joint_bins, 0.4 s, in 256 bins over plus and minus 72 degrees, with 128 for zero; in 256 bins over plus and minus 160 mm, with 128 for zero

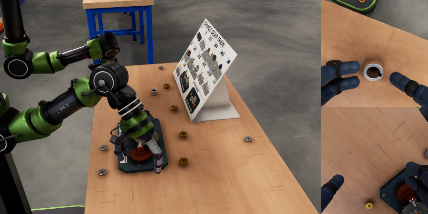R joints 9 -2 125 -18 -87 -155, 466 -315 134, 0 1 -100, -78 62 0, 92, tips 0 -55 146, 12 54 147, -12 54 147. L joints 6 -12 115 -41 -107 -91, 358 319 19, 0 0 -100, -28 96 0, 38, tips 0 29 129, 12 -27 131, -12 -27 131. Torso joints 715. Base. Camera 469 -949 698, 7 84 -53, 99 -10 -2

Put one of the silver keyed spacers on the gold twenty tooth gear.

140 131 125 126 127 131 186 128 128 128 128 128 128 128 128 128 128 128 126 128 130 130 79 128 128 128 128 128 128 128 128 128 128 128 128 128
